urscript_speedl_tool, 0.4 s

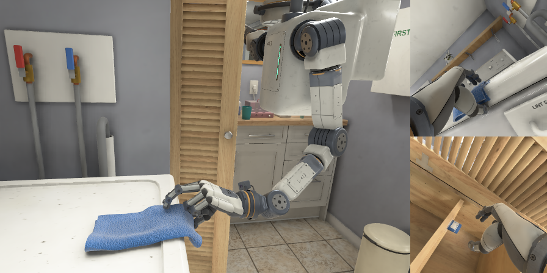R -143 86 1127, -98 12 -16, 16 1 -99, 59, tips 15 10 124, 24 84 126, 6 83 125, -10 40 66, -22 39 59. L -47 316 491, -83 52 -19, 51 85 11, 59, tips 15 -10 124, 24 -84 125, 6 -85 126, -10 -40 66, -22 -39 59. Camera 1256, 1 26 96, 100 -4 0

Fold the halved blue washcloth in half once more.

speedl(in_tool([0.000, 0.000, 0.000, 0.00, 0.00, 0.00]), a=5) # right
rq_move(98) # right
set_thumb([0.000, 0.000, 0.000]) # right
set_index([0.000, 0.000, 0.000]) # right
set_middle([0.000, 0.000, 0.000]) # right
set_ring([0.000, 0.000, 0.000]) # right
set_little([0.000, 0.000, 0.000]) # right
speedl(in_tool([-0.001, -0.005, -0.018, 0.00, 0.00, 0.00]), a=5) # left
rq_move(134) # left
set_thumb([0.000, -0.007, 0.000]) # left
set_index([0.000, 0.012, 0.000]) # left
set_middle([0.000, 0.013, 0.000]) # left
set_ring([0.000, 0.000, 0.000]) # left
set_little([0.000, 0.000, 0.000]) # left
